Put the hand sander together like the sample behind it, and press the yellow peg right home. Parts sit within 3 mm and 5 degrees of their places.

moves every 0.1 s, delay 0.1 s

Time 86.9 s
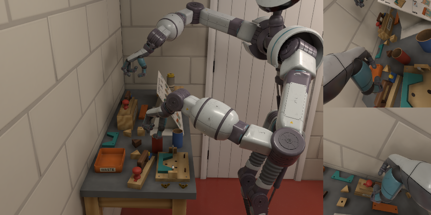C523 R463628663494599487403498523023t524528633i525588635m508554593e556550758 L488664559471595487562509422020t524470634i525413635m509446591e610641487

L504488500
Lt500501500
R500500500
hold
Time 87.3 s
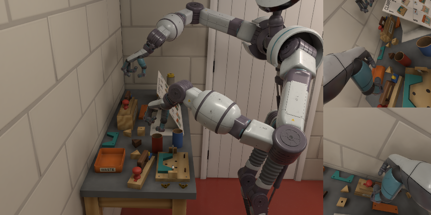C523 R463628663495599487403498523023t524528633i525588635m508554593e556550758 L489657559471595488562509422023t524472633i525412635m509446593e610638485

hold
hold
hold
hold
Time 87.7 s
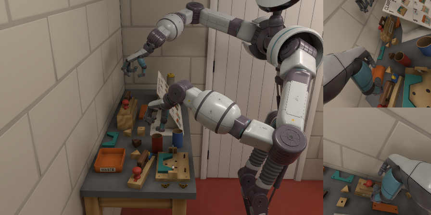C523 R463628663495599487403498523023t524528633i525588635m508554593e556550758 L489657559471595488562509422023t524472633i525412635m509446593e610638485

hold
hold
